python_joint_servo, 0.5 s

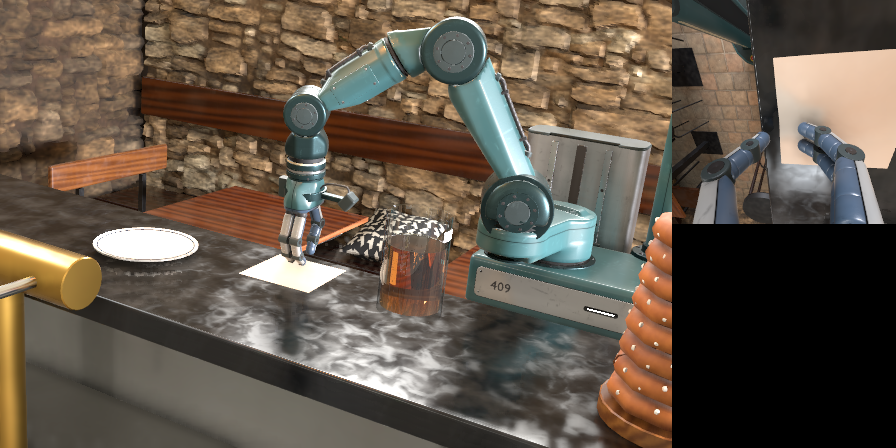R joints 11 60 21 106 -7 55 -68, 278 -329 16, -10 -1 -99, 99 2 -10, 28, tips 0 -22 122, 10 20 123, -10 20 123. Torso joints 889. Camera 1353 292 435, -85 -45 -28, -49 87 9
arm.servo_j([0.191, 1.051, 0.364, 1.842, -0.120, 0.965, -1.191])
arm.gripper.move(0.028)
arm.move_thumb(0.000, -0.022, 0.122)
arm.move_index(0.010, 0.020, 0.123)
arm.move_middle(-0.010, 0.020, 0.123)
torso.move(0.889)

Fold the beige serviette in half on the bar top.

arm.servo_j([0.246, 1.070, 0.378, 1.828, -0.129, 0.959, -1.244])
arm.gripper.move(0.029)
arm.move_index(0.010, 0.022, 0.123)
arm.move_middle(-0.010, 0.021, 0.123)
